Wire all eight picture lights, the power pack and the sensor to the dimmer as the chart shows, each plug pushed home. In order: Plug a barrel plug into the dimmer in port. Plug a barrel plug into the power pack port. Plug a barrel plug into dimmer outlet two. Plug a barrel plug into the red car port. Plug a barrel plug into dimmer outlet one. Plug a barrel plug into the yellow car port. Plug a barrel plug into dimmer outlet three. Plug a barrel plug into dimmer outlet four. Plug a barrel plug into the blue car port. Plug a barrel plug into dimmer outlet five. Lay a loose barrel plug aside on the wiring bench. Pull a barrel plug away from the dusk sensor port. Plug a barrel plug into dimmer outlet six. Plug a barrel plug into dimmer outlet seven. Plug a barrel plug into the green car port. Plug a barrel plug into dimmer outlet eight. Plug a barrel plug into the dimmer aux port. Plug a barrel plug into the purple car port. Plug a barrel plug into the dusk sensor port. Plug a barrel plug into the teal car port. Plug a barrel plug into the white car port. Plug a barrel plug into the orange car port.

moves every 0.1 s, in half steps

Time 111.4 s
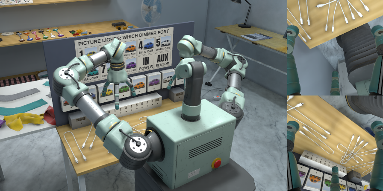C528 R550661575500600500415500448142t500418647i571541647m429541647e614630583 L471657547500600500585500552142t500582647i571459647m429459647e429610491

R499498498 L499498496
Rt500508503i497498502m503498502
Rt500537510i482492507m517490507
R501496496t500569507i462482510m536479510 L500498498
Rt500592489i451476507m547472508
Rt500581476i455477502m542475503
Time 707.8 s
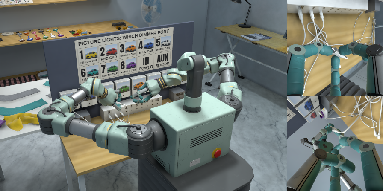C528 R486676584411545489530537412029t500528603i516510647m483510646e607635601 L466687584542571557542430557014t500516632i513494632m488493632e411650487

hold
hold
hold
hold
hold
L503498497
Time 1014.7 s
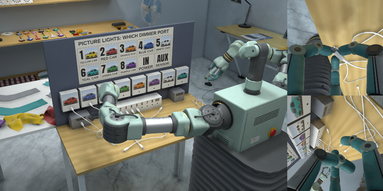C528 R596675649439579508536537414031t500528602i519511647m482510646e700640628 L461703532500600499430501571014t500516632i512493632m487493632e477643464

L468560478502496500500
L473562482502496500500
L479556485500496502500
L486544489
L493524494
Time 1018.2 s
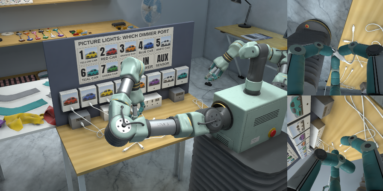C528 R596675649439579508536537414031t500528602i519511647m482510646e699640628 L489666516500600499405500532013t500516632i512494631m488494632e481640455

hold
L487508503500504500500
L469518509500510500500
L452532513500516500500
L441540515502520500500
L435548514502520500500
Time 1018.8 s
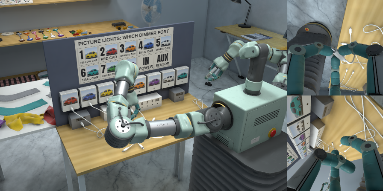C528 R596675649439579508536537414031t500528602i519511647m482510646e699640628 L482671518500600499408500540013t500516632i512494631m488494632e481642455

L435552514502520500500
L439554515500520502500
L443556516500522502500
L445560514501522502500
L448562513502520500500
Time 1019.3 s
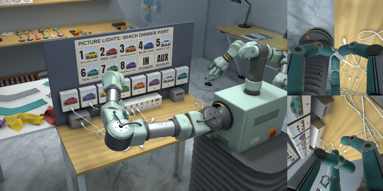C528 R596675649439579508536537414031t500528602i519511647m482510646e699640628 L467684522500600499416501554013t500516632i512494631m488494632e480645456

L453566510502518500500
L458568511500518500500
L463572510501518502500
L465574510501516502500e494500515
L468576507501516502500
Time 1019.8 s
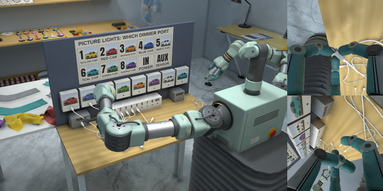C528 R596675649439579508536537414031t500528602i519511647m482510646e699640628 L457701525500600499425501566013t500516632i512494631m488494632e479647458

L470576507502514500500
L472580504500514500500
L476578505500512500500
L483568502500510502500
L487554501501508502500
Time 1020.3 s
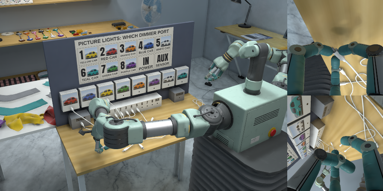C528 R596676649439579508536537414031t500528602i519511647m482510646e700640628 L451719526500600499432501573013t500516632i512494631m488494632e477648462

L494532501
hold
hold
hold
hold
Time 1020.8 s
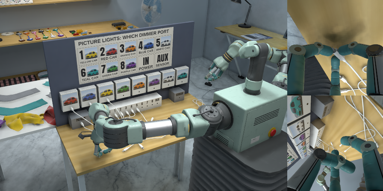C528 R596675649439579508536537414031t500528602i519511647m482510646e700640628 L450724526499600499433500575013t500516632i512494631m488494632e477649463

L502510499i499503499m501502499
L500522498
L502522499
L500512498
L502504499
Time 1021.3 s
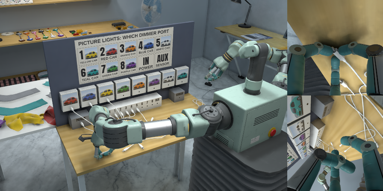C528 R596675649439579508536537414031t500528602i519511647m482510646e700640628 L450727526499600499433500575013t500516632i512494632m488493632e477649464

hold
hold
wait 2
Lt500497498i499502499
Lt500499500i500501500m500501500
Lt500501500i501500500m499500500
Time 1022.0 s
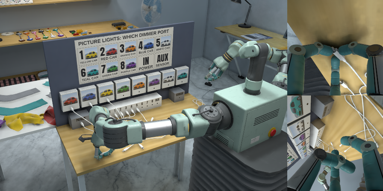C528 R596675649439579508536537414031t500528602i519511647m482510646e700640628 L450728526499600499433500575014t500516632i512493632m488493632e477650464

Lt500502500i502499500m498499500
Lt500503500i503498500m497498500
Lt500504500i504498500m496497500
Lt500505500i505497500m495497500
Lt500503500
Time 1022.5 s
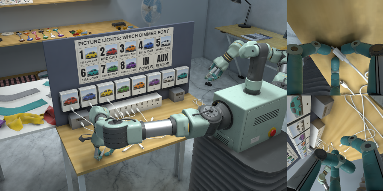C528 R596675649439579508536537414031t500528602i519511647m482510646e700640628 L450728526499600499433500575024t500522633i517491632m483490632e477650464

Lm497498501
Li502499501
hold
hold
hold
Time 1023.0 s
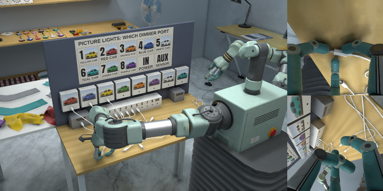C528 R596675649439579508536537414031t500528602i519511647m482510646e700640628 L450728526499600499433500575028t500522633i519489633m481489633e477650464

L502486499
L502474499
L502454500
L502446500
L502454500
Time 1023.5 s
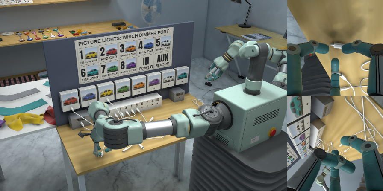C528 R596675649439579508536537414031t500528602i519511647m482510646e700640628 L450720526499600500433500574028t500522633i519489633m481489633e477649462

hold
hold
hold
L510472509500508500500
L521442517500518500500
L534408530500528500500
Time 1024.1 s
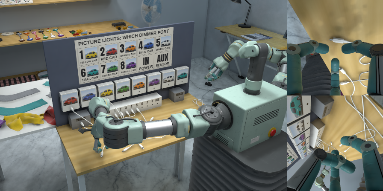C528 R596675649439579508536537414031t500528602i519511647m482510646e700640628 L451715528499600500437500578028t500522633i519489633m481489633e477647462

L541392536500534500500
L545392543500540500500
L547408544498544500500
L549438546499546498500
L549464546499544498500
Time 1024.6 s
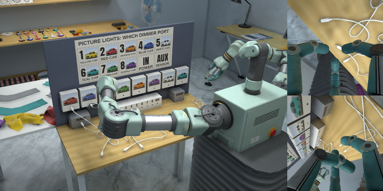C528 R596675649439579508536537414031t500528602i519511647m482510646e700640628 L461694537499600500464500593028t500522633i519489633m481489633e476640469

L549482544500544498500
L549488544500544500500
L549488544500546500500
L551488545500546500500
L553490545500546500500
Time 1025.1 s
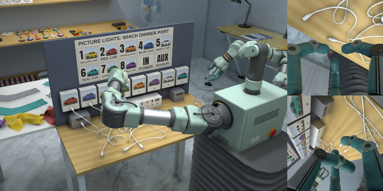C528 R596675649439579508536537414031t500528602i519511647m482510646e700640628 L471691548499600499498501600028t500522633i519489633m481489633e475635478

L554490543500544500500
L554490543500544498500
L553490545500544498500
L551492547500546498500e503476556
L549494546500546500500
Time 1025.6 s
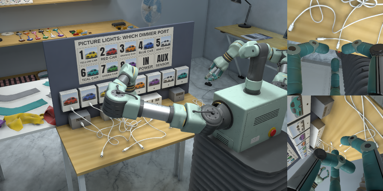C528 R596675649439579508536537414031t500528602i519511647m482510646e700640628 L483690559500600499533501594028t500522633i519489633m481489633e475631489

L549494544500546500500
L547494544500544500500
L547494544500544498500
L543496543502544499500
L543496543502546499500
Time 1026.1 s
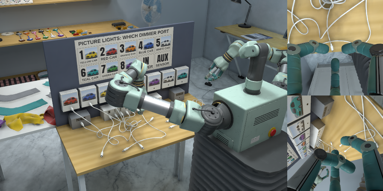C528 R596675650439579508536537414031t500528602i519511647m482510646e700640628 L493689569500600499564501577028t500522633i519489633m481489633e476627501

L540496542500546500500
L537496543500544500500
L535498545500544500500
L532500546500544498500
L526506547500546500500
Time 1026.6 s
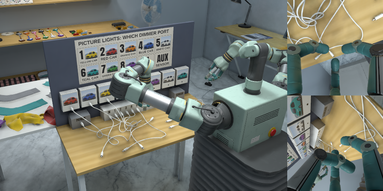C528 R596675650439579508536537414031t500528602i519511647m482510646e700640628 L502689580500600499587501550028t500522633i519489633m481489633e479624514

L519518552502546500500
L512534556502546500500
L507550559500544498500
L502560562500544500500
L502568564500544500500
